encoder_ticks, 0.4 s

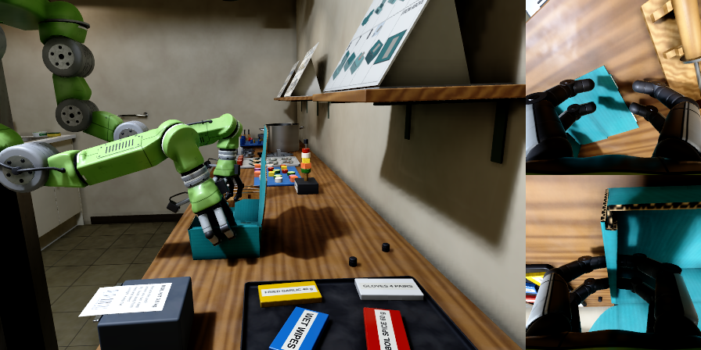R joints -6 -18 60 62 28 -98 -55, 566 -154 48, 39 1 -92, -2 100 1, 5, tips 18 -11 129, 18 10 130, -18 10 130, -18 -11 130. L joints 6 1 52 47 51 -131 -77, 524 230 22, -8 -6 -99, 48 87 -9, 48, tips 18 32 131, 18 -32 131, -18 -32 131, -18 32 131. Torso joints 734. Base. Camera 650 -911 361, 0 98 -21, 100 -1 -3
1981,1838,2736,2755,2370,934,1419,5,18,-11,129,18,10,130,-18,10,130,-18,-11,130,2115,2060,2635,2578,2627,556,1177,48,18,32,131,18,-32,131,-18,-32,131,-18,32,131,734,0,0,2048

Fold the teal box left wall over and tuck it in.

1981,1841,2728,2750,2365,941,1416,0,18,1,121,18,-12,115,-18,-11,115,-18,12,115,2094,2065,2593,2585,2587,616,1156,48,18,32,131,18,-32,131,-18,-32,131,-18,32,131,734,0,0,2048
